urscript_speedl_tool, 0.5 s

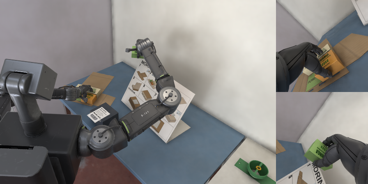R 24 570 1091, -7 89 45, 1 -45 89, 54, tips 13 7 105, 17 73 105, 3 73 105, -10 73 102, -23 74 91. L -277 868 1052, 12 93 35, -29 37 -88, 70, tips 13 2 105, 17 -80 106, 4 -81 106, -10 -81 102, -23 -82 89. Base. Camera 1709, 2 62 79, 100 -4 0

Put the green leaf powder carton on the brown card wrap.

speedl(in_tool([0.000, 0.000, 0.000, 0.00, 0.00, 0.00]), a=5) # right
rq_move(132) # right
set_thumb([0.000, 0.000, 0.000]) # right
set_index([0.000, 0.000, 0.000]) # right
set_middle([0.000, 0.000, 0.000]) # right
set_ring([0.000, 0.000, 0.000]) # right
set_little([0.000, 0.000, 0.000]) # right
speedl(in_tool([0.000, 0.006, -0.013, 0.00, 0.00, 0.00]), a=5) # left
rq_move(33) # left
set_thumb([0.000, 0.000, 0.000]) # left
set_index([0.000, 0.000, 0.000]) # left
set_middle([0.000, 0.000, 0.000]) # left
set_ring([0.000, 0.000, 0.000]) # left
set_little([0.000, 0.000, 0.000]) # left
set_base([0.000, 0.000, 0.000])
